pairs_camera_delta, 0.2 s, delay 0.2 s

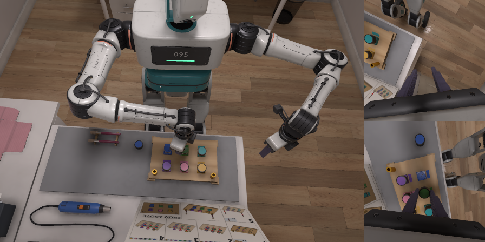R -4 107 954, -6 43 90, 39 -82 42, 36. L 340 115 917, -5 44 90, 86 -44 26, 49. Base. Camera 989, 5 -43 -90

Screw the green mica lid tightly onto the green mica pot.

R: position x=+19 y=+4 z=+5 rotation rx=-0.2 ry=-1.4 rz=-4.3 grip=-8 | L: position x=+0 y=+0 z=+0 | base forward=+0 left=+0 turn_left=+0.0
